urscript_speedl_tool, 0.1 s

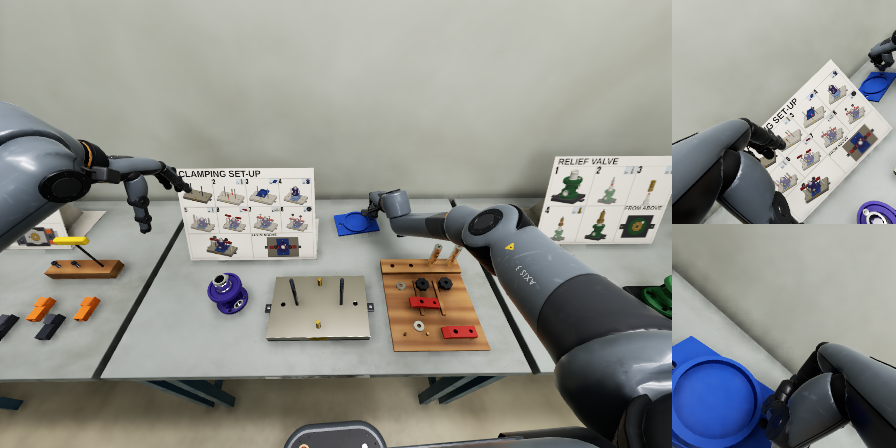R 140 651 665, -2 98 18, -11 -18 98, 0, tips 34 48 86, 22 32 116, 6 44 75, -13 40 67. L -347 340 370, 0 100 0, -16 0 -99, 96, tips 17 13 122, 29 -106 123, 6 -107 125, -18 -107 121. Base. Head -4 47. Camera 686, 0 73 68, 100 0 0

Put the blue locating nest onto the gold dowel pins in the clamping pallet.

speedl(in_tool([0.000, 0.000, 0.000, 0.00, 0.00, 0.00]), a=5) # right
rq_move(255) # right
set_thumb([0.010, 0.005, -0.010]) # right
set_index([0.000, 0.000, 0.000]) # right
set_middle([0.000, 0.000, 0.000]) # right
set_ring([0.000, 0.000, 0.000]) # right
speedl(in_tool([0.000, 0.000, 0.000, 0.00, 0.00, 0.00]), a=5) # left
rq_move(0) # left
set_thumb([0.000, 0.000, 0.000]) # left
set_index([0.000, 0.000, 0.000]) # left
set_middle([0.000, 0.000, 0.000]) # left
set_ring([0.000, 0.000, 0.000]) # left
set_base([0.000, 0.000, 0.00])
set_head([0.00, 0.00])
